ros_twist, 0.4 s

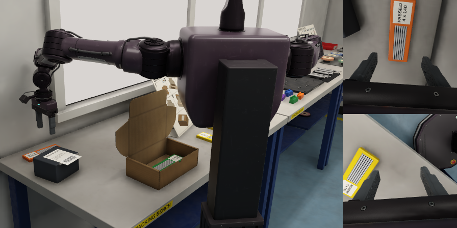R 382 -134 95, 0 0 -100, -100 8 0, 70. L 440 606 109, 0 0 -100, 76 65 0, 76. Base. Camera -1046 361 737, 92 -16 -36, -16 -99 4

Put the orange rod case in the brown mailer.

right_twist: {linear: {x: 0.000, y: 0.000, z: 0.000}, angular: {x: 0.00, y: 0.00, z: 0.00}}
right_gripper: {position: 0.070}
left_twist: {linear: {x: -0.005, y: -0.002, z: -0.095}, angular: {x: 0.00, y: 0.00, z: 0.00}}
left_gripper: {position: 0.076}
cmd_vel: {linear: {x: 0.000, y: 0.000}, angular: {z: 0.000}}
